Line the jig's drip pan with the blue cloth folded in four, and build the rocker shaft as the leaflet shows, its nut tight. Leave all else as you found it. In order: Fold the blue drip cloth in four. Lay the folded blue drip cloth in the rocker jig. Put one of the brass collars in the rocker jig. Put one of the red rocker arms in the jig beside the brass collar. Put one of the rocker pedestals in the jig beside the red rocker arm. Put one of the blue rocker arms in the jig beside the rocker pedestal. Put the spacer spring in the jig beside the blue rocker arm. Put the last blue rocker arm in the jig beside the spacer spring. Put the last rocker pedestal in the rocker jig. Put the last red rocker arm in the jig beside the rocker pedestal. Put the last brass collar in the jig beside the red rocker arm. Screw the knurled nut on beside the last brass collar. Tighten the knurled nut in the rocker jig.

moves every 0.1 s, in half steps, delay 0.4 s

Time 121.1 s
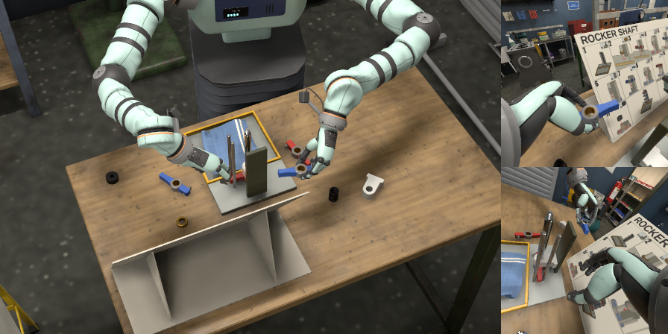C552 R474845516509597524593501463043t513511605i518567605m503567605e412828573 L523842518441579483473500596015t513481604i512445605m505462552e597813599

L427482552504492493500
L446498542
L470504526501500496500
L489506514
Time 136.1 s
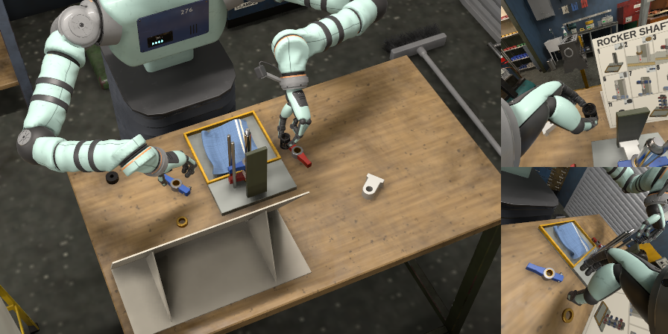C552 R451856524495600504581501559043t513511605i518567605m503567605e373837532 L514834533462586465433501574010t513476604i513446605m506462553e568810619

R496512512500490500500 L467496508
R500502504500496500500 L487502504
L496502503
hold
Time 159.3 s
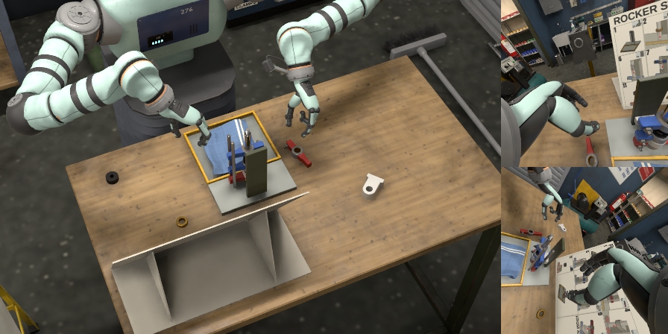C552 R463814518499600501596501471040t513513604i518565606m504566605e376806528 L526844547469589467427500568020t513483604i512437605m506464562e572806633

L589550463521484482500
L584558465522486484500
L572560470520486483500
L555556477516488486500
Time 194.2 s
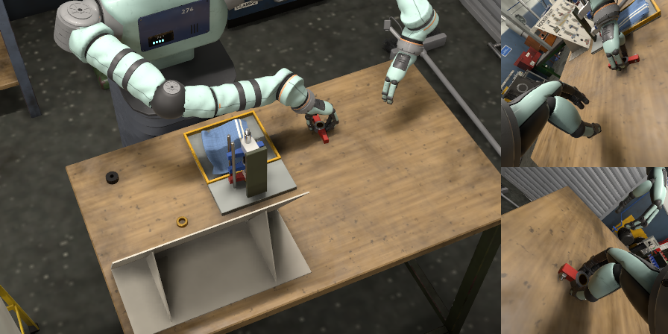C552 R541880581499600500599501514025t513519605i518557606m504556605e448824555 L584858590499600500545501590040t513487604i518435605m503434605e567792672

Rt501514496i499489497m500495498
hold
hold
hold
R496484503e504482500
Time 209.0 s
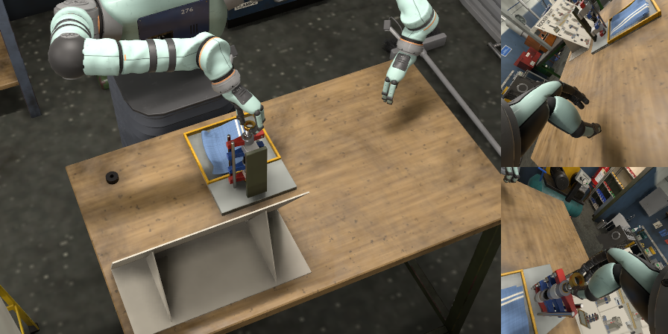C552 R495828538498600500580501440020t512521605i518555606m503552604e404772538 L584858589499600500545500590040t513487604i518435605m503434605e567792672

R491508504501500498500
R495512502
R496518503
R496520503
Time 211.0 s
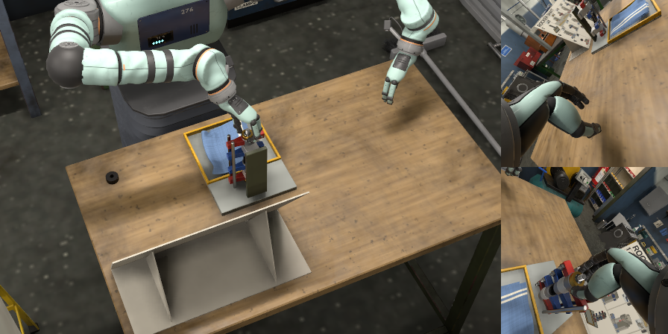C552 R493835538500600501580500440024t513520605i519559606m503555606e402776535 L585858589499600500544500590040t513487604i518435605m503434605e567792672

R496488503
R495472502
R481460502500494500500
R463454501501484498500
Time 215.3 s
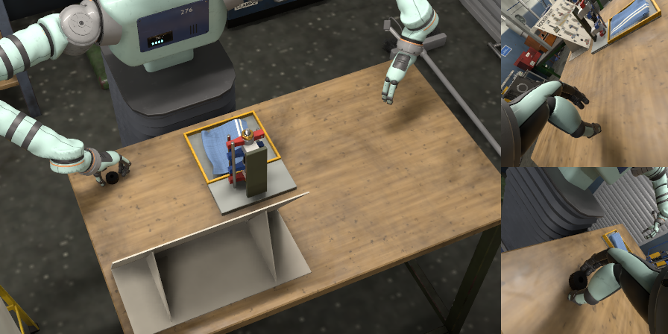C552 R409880541499600500578500563042t512512605i517567605m503567605e334804552 L584858589499600500545500590040t513487604i518435605m503434605e567792672

Rt501506500i500495500m500495500
hold
R499500502t500505500i500495500m500495500
Rt500505500i500495500m500495500
Ri500495500m500495500
Rt500505500i500495500m500495500
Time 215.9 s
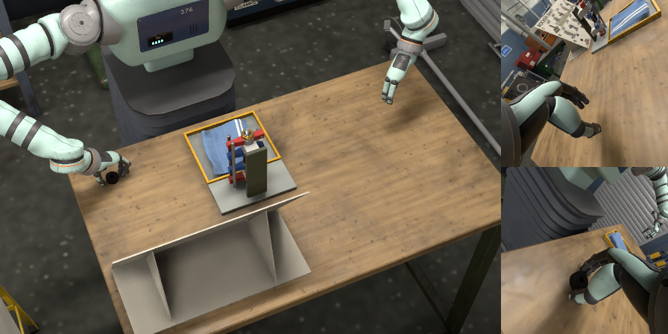C552 R409880541499600500578501563039t513513605i517564605m503565605e334804552 L584858589499600500544500590040t513487604i518435605m503434605e567792672

Rt500506500i500494500m500495500
Rt500502500i500499500m500495500
R497498501t500505499i500497499m500499499
R500488500t501510498i500494498m500498499
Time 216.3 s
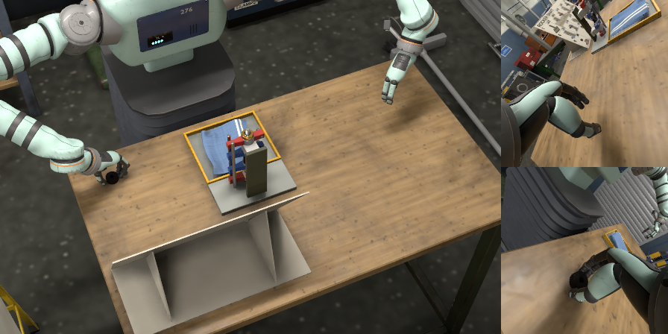C552 R409880542499600500578501563030t513516605i517559605m503558605e334804552 L584858589499600500544500590040t513487604i518435605m503434605e567792672

R502476501t501515496i500491497m500497498
R502472501t501516496i500491497m500496498
R499474502i500490497m500495498
R499484502
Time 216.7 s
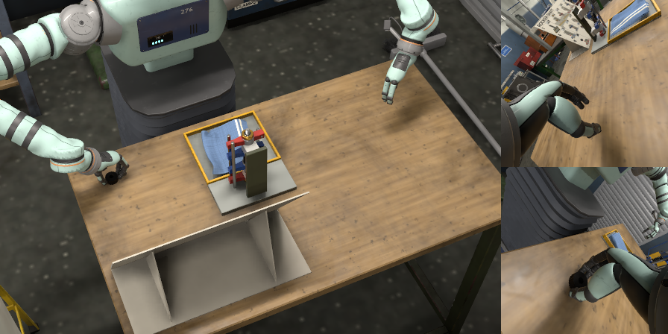C552 R409880542499600500578501563027t513517605i518557606m503556606e334804552 L584858589499600500544500590040t513487604i518435605m503434605e567792672

hold
hold
hold
R521476499496494498500
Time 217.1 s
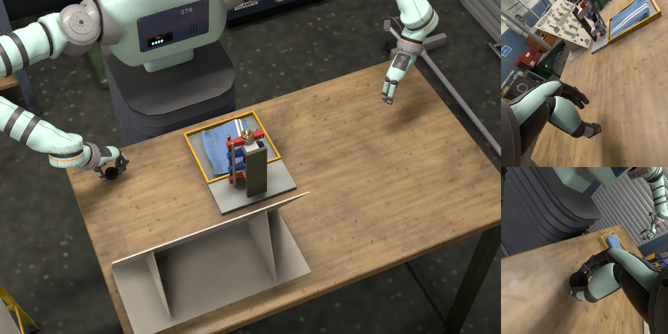C552 R409875541499600500578501563025t513519604i518557605m503556605e333802553 L584858589499600500545500590040t513487604i518435605m503434605e567792672

R547452500496488495500
R571434498494486495500
R584426499494486495500
R588424500496490495500e557488451
R586422504496496495500
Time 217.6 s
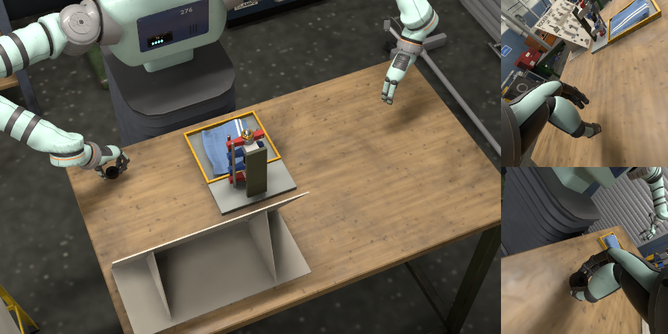C552 R411873541500600499577501564025t513519604i518557605m503556605e334802552 L584858589499600500544500590040t513487604i518435605m503434605e567792672

R585420510497502496500
R588420517499506497500
R591422516501508498500
R596426511503508499500
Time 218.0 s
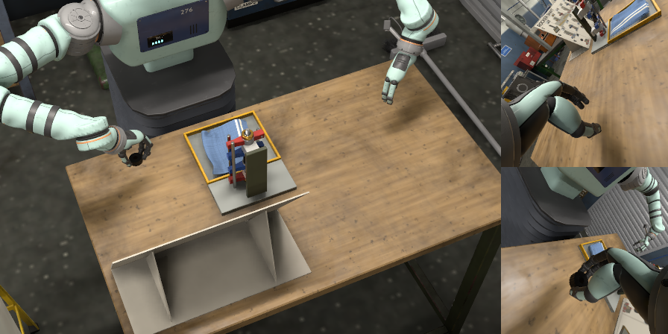C552 R429858540503600495570501571025t513519604i518557605m503556605e344801543 L584858589499600500544500590040t513487604i518435605m503434605e567792672

R599436504502508501500
R604444495504508502500e606472478
R608456491504504502500e616476486
R608466491504500502500e619488492
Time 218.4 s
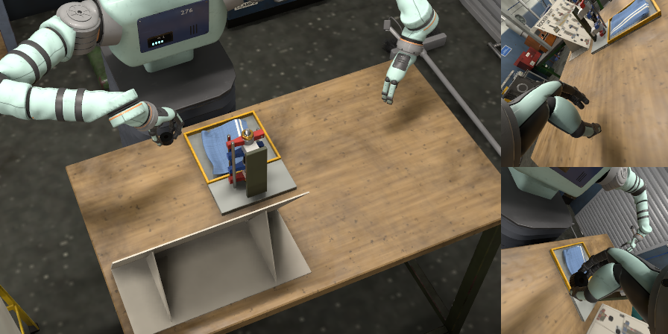C552 R449841543504600494572501569025t513519604i519556605m503556605e359796535 L584858589499600500544500590040t513487604i518435605m503434605e567792672

R603478488504496502500e616510497
R591484486502494501500e610530501
R561494487503496499500e578538502
R531508492
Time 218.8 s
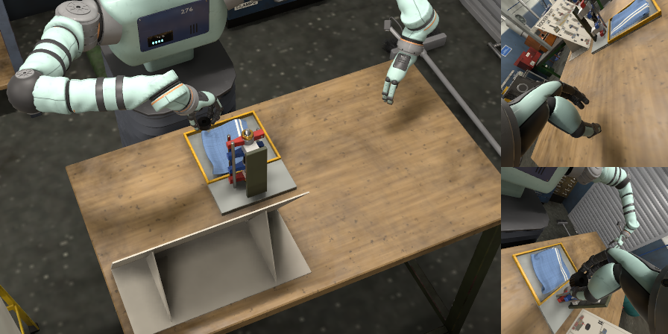C552 R473828542501600497575501566025t513519604i519556605m503556605e383790530 L585858589499600500544500590040t513487604i518435605m503434605e567792672

R509506496
R498500499498500499500
R496498500
hold
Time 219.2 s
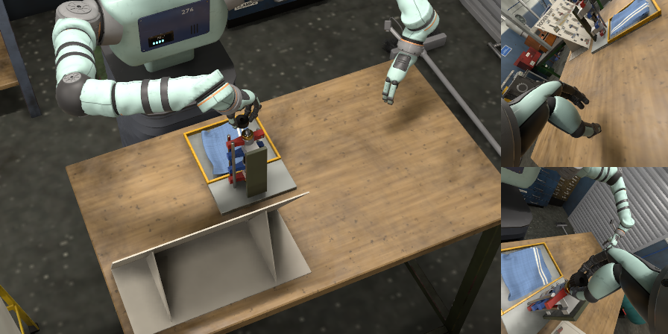C552 R492825540498600500573501569025t513519604i519556605m503556605e405794530 L585859589499600500545500590040t513487604i518435605m503434605e567792672

hold
hold
R496496500
R496496500
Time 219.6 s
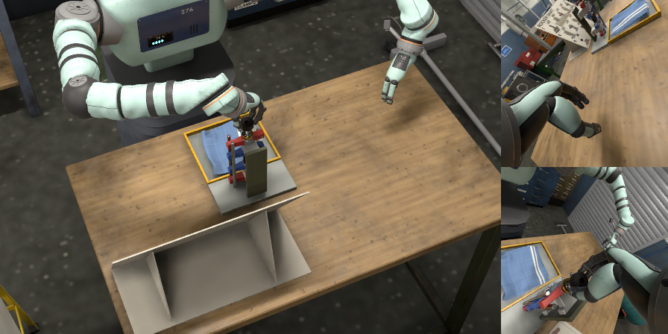C552 R494826539499600500573501569025t513519604i519556605m503556605e407795530 L584858589499600500544500590040t513487604i518435605m503434605e567792672

hold
hold
R497502501
R496506503
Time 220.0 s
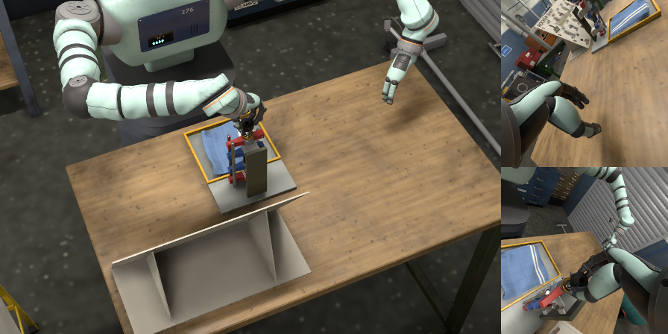C552 R494827539499600500573501569025t513519604i519556605m503556605e407795530 L585858589499600500544500590040t513487604i518435605m503434605e567792672

R495506504
R495508504
R495510504i498490498m501494498
R496510503
R497510501500506500500
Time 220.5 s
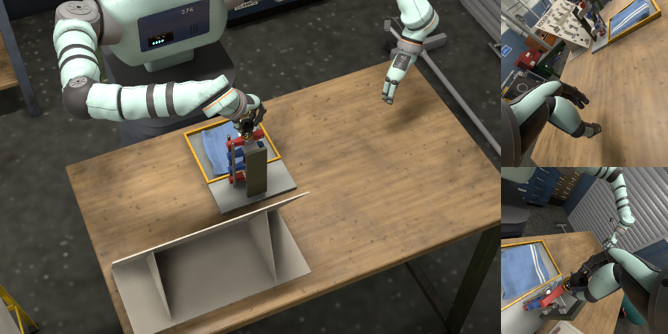C552 R494828539499600500573501569025t513519604i519556605m503556605e407796530 L585858589499600500544501590040t513487604i518435605m503434605e567792672

R496514500500518500500
R496514498500542500500
R497510496500564500500
R496500498500572500500
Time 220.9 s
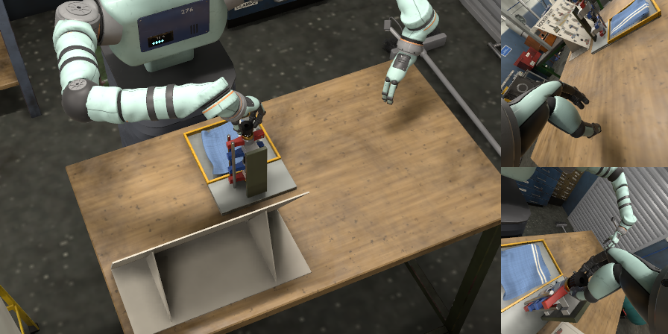C552 R494830539499600500573501569025t513519604i517556605m504556605e407797529 L584858589499600500545501590040t513487604i518435605m503434605e567792672

R494494499500576500500e473436513
R495494497498578499500
R495494497498576499500
R495494497499576497500
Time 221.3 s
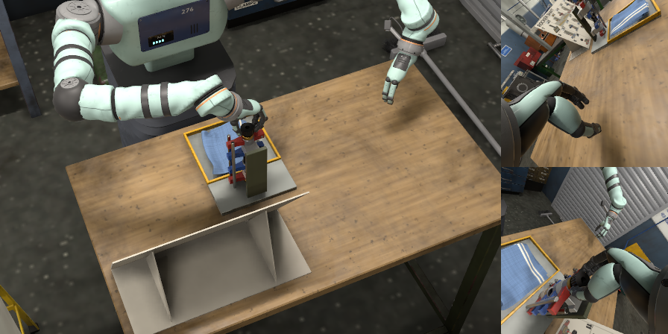C552 R494832539498600501590501544024t514519604i517556606m504557605e401795529 L585859590499600500544501590040t513487604i518435605m503434605e567792672

R495496497500578500500
R495496497500578500500
R494496499498576499500
R494496499498576499500
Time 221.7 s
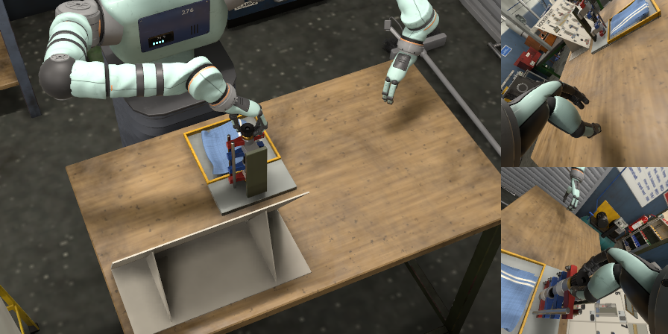C552 R494832539499600501599501489024t514520604i517557606m504557606e397780533 L585858590499600500544501590040t513487604i518435605m503434605e567792672

R495496497497578501500t499513497m500492497
R496496500499578502500
R496496500499578502500
R496496500497576501500
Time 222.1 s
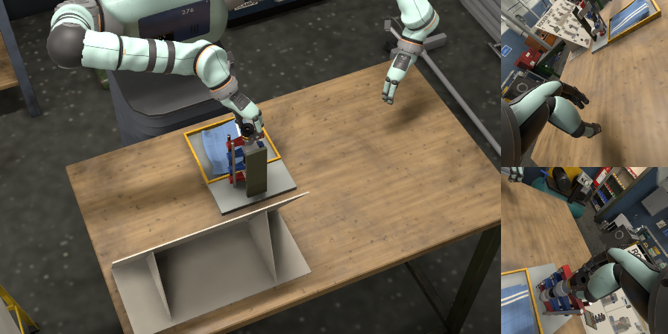C552 R494832538500600502577501436024t514520604i517557606m504557605e404767541 L585858590499600500544501590040t513487604i518435605m503434605e567792672

R496496500497574501500
R495496502498564499500
R495494502500550500500
R495494502499526502500
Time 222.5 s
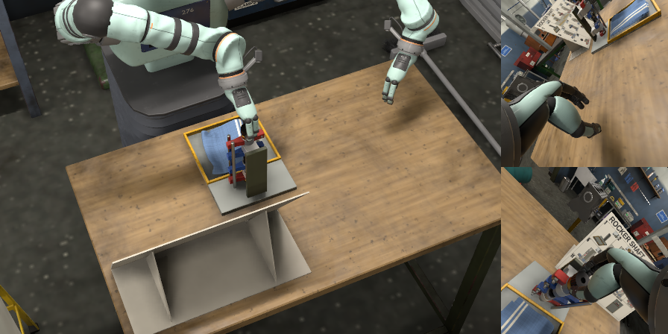C552 R494833538501600502528502404024t514519604i517556606m504556605e418758554 L585858589499600500545500590040t513487604i518435605m503434605e567792672

R495494502499508502500
Rt498514497i500491497m500494498
hold
R495496502498496499500t499511498i500493498m500495499
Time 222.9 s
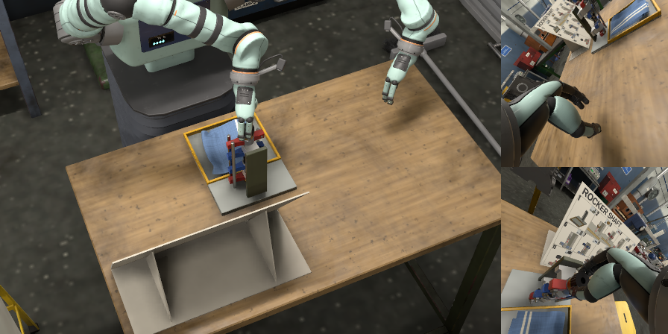C552 R494832537502600501480501402024t514519605i517556606m504556605e430756565 L585859589499600500545500590040t513487604i518435605m503434605e567792672

R495496504500480500500t500504499i500498499m500498499
R495494504502458501500t500499500i500501500m500501500
R494494503502430501500i499501500
R494496503500406500500t499498500i499501500m500502500
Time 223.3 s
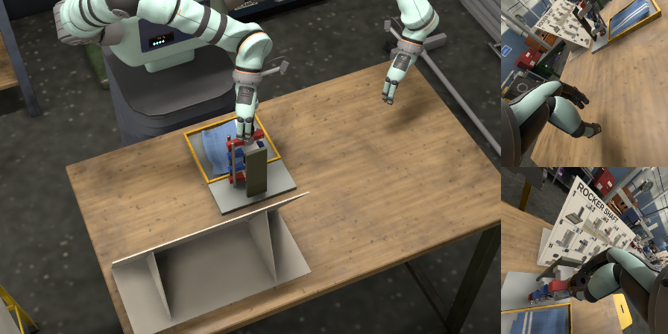C552 R494832537501600501476501403024t513519605i517555605m504556605e431756566 L585858589499600500545501590040t513487604i518435605m503434605e567792672

R496496503501396498500t499498500i500501500m500502500
R498496504501394498500t500496500i500502500m500504500
R496498503501396498500t500498500
R496498503501396498500
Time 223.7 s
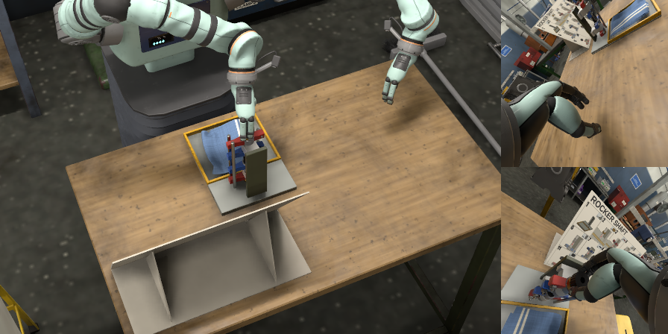C552 R494832538500600501506501400028t514517605i517558606m503557606e424756560 L585858589499600500545501590040t513487604i518435605m503434605e567792672

R496496503501394498500
R496496500501394498500
R496498498501396498500
R496498498502396496500i500501500m500501500
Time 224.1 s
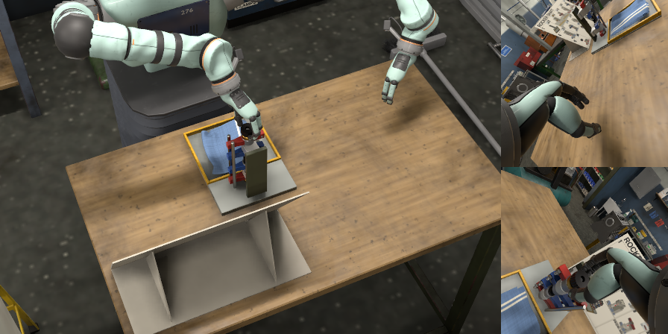C552 R494832538499600501575502434034t513515605i517561606m503561606e405766542 L584858589499600500544501590040t513487604i518435605m503434605e567792672

R497498501502396496500
R496498503501396498500i500501500
R496498503501396498500t500501500
R496496503501402498500i501500500e588550517
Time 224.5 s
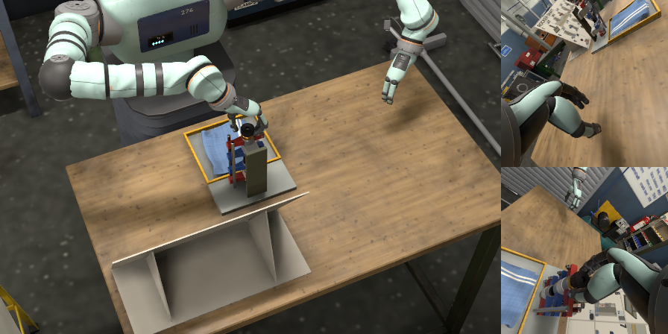C552 R494832539497600500600503507034t513515605i517562606m503562606e398785531 L584858589499600500544500590040t513487604i518435605m503434605e567792672

R497498501501440498500t499501500
R497500501500480500500
hold
hold
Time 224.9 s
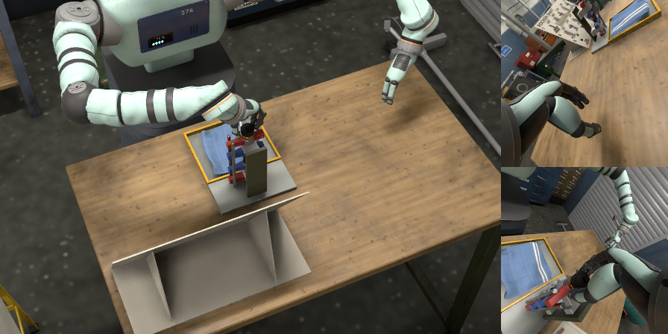C552 R493832539499600500565501576035t513515605i517563606m503563606e408800529 L585858589499600500544500590040t513487604i518435605m503434605e567792672

hold
hold
R501494503t500505500i500493500m500494500e510508503
R501492503498504499500e508512502
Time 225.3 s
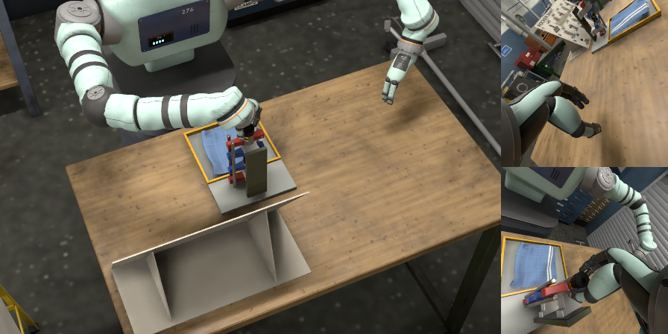C552 R493832539500600500543500590034t513516605i518563606m503563606e416804531 L585858589499600500545500590040t513487604i518435605m503434605e567792672

R499494502498516499500t500505500i500493500m500494500e495514497
R498496504500534500500t500504499i500496499m500499499
R498496504500566500500t502518495i499488496m500496498
R498496504500596500500t504531489i499481492m500492496
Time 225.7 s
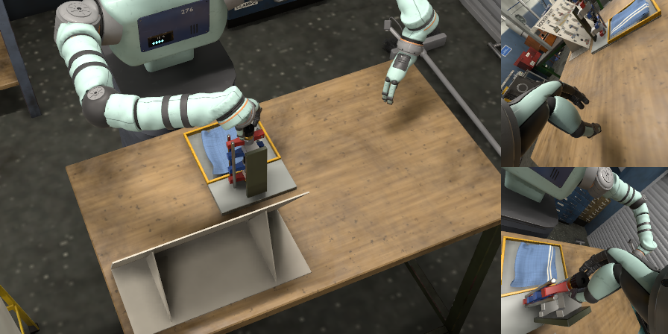C552 R494832540500600500543500590032t513516605i518561606m503562606e416804531 L585858589499600500544501590040t513487604i518435605m503434605e567792672

R496496503500610500500t505534486i499480491m500491496
R498496504498614499500t506535486i499478491m501491497
R498496504499614497500
R498496504499612497500t507532487m501491497e496426516
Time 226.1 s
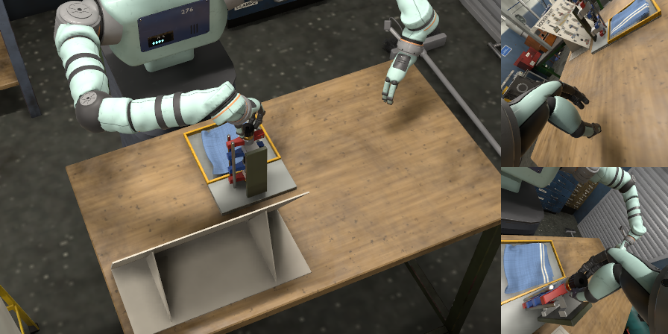C552 R494832539499600499567502574026t511518605i518556606m503556605e410806529 L585858589499600500545501590040t513487604i518435605m503434605e567792672

R500496504501614498500t507530489i501480493m500492497
R501496503501614498500t506527491i501482494
R501496503498614499500t506525492i501483495m500493498
R500496504497614501500t507523493i499485495m501494498
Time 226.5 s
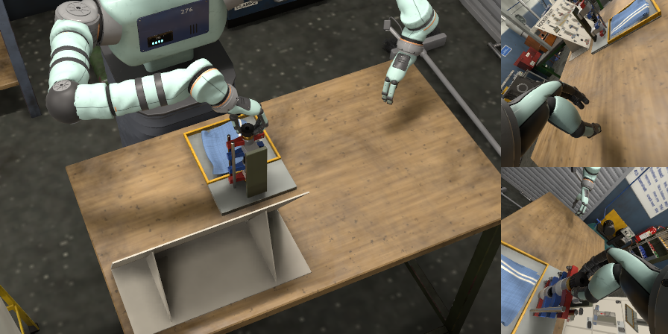C552 R494832539498600500600502498023t510520604i516556605m503556605e398794529 L584858589499600500544500590040t513487604i518435605m503434605e567792672

R500496504497616501500t507521494i500485496e596422584
R499496502497616501500t507519495i499486496m501494498
R497496501497614501500t507518495
R499496502497606501500
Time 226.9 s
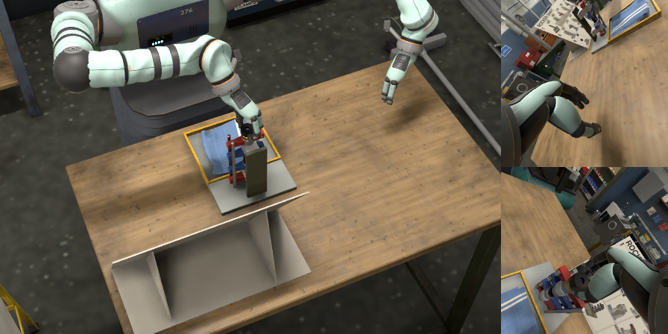C552 R494832538499600502564502423023t510520604i517556605m503556605e408777536 L584858589499600500545500590040t513487604i518435605m503434605e567792672

R499494502497566501500t505517495i500486496m500495498
R499494502500524500500t505519495i500485495m500494498
Rt505520494i500484494m500493497
Rt505521494i499483495
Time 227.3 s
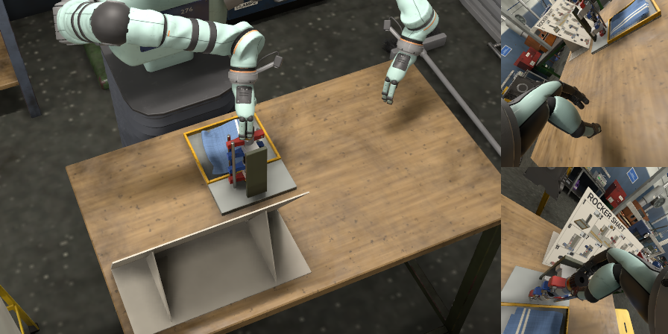C552 R493832538501600501482501402024t512520604i518557606m504556605e427763555 L584858590499600500544500590040t513487604i518435605m503434605e567792672

R501496503500496500500t504517496i499488497m500495499
R501496503500480500500t501506499i499496499m500499500
R501496503500458500500t500499500i500501500m500501500
R502496501500428500500t500498500m500501500
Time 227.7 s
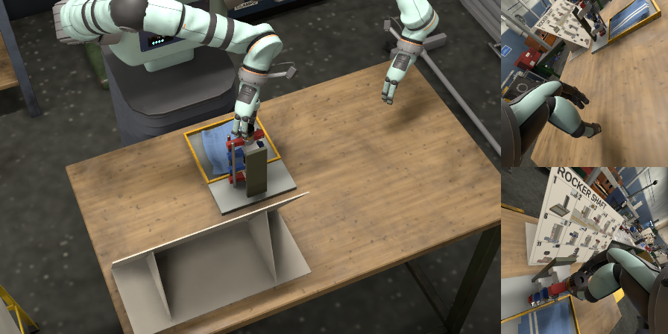C552 R493832538501600501454501411024t512520604i518557606m503556605e434763561 L584858589499600500545500590040t513487604i518435605m503434605e567792672

R500498500500404500500t500497500i500501500m501501500
R499498502500394500500t500497500i500501500m501502500
R496496503500390500500t500496500i500504500m500503500
R496496503501390498500m500504499
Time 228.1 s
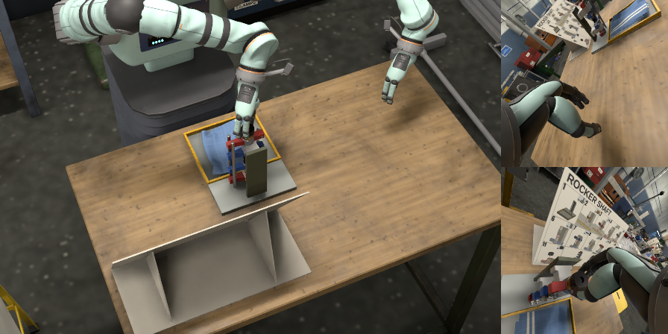C552 R494832538501600501468501405026t512520604i518559606m503558605e431762558 L584858590499600500544501590040t513487604i518435605m503434605e567792672

R496496503501390498500t500498500m500502500
R495498502500390500500t501500500
R496498500500390500500
R496498498503390499500t500501500
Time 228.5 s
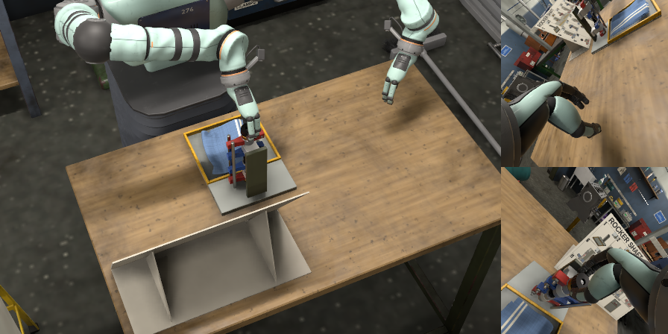C552 R495832538499600501544501410031t512517604i518561606m503560605e413770542 L585858589499600500544501590040t513487604i518435605m503434605e567792672

R496498500503390499500t500501500
R497498501502392501500i500499499
R498498504502390501500
R497500505502388501500
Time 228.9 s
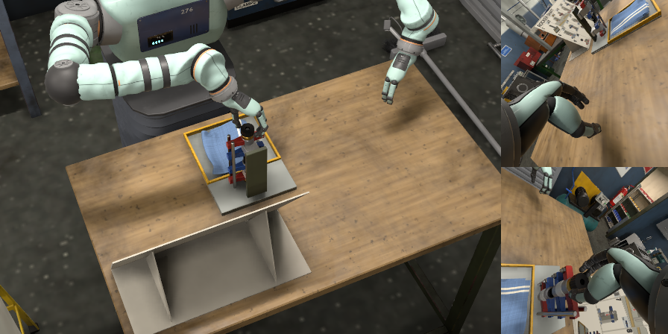C552 R495831539498600499596501473035t513515604i518563606m503563605e399787530 L584858589499600500544501590040t513487604i518435605m503434605e567792672

R498500504503396499500
R498498504503436499500
R495496504502478501500
R495496504
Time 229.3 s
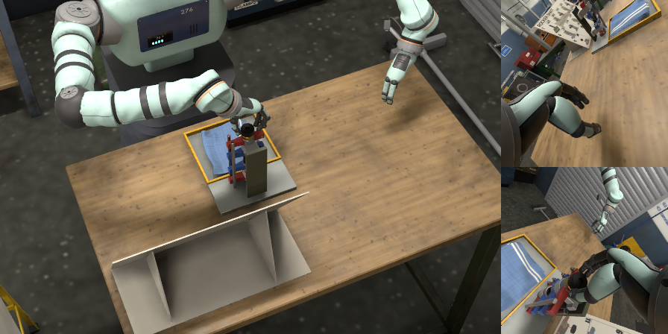C552 R494831539499600498585502553034t513516604i518562605m503563605e404802528 L584858589499600500544500590040t513487604i518435605m503434605e567792672

Rt500501500
Ri500498500m500497500
R495498502i500496500m500495500
R493500501499506502500t500501500m500495500
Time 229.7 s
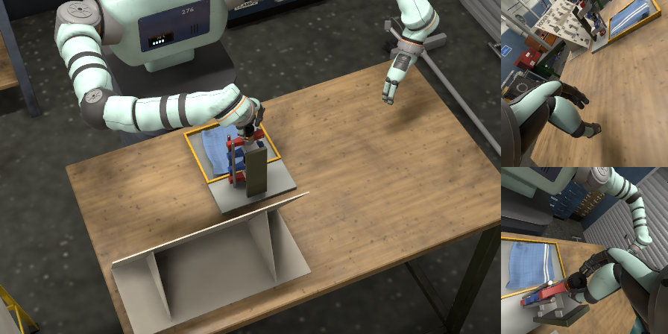C552 R494832540500600499550501587034t513515605i518562605m503563605e415805530 L585859589499600500545500590040t513487604i518435605m503434605e567792672

R493500501499516502500i500496500m500494500
R495498502500532500500i500496500
R496496500500566500500m500499500
R496498500500598500500t500510498i499496499m500497498
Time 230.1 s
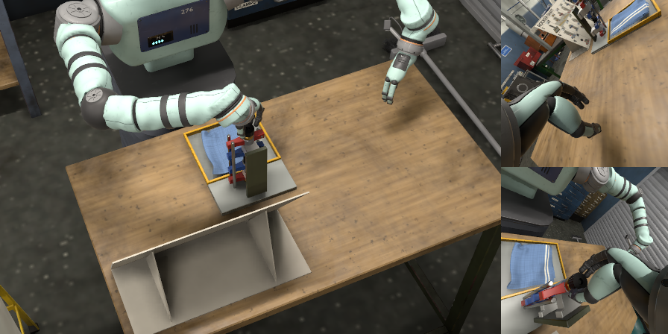C552 R494832540500600499550501587032t513515605i518560605m503560605e415805531 L585858589499600500544501590040t513487604i518435605m503434605e567792672

R496498498498612499500t502524493i499488496m500492496
R496496498499614497500t504535486i499479491m501487494
R496496498499612497500t504534486i499478491m501485494
R498496499499612497500t503533485i498476490m501483493
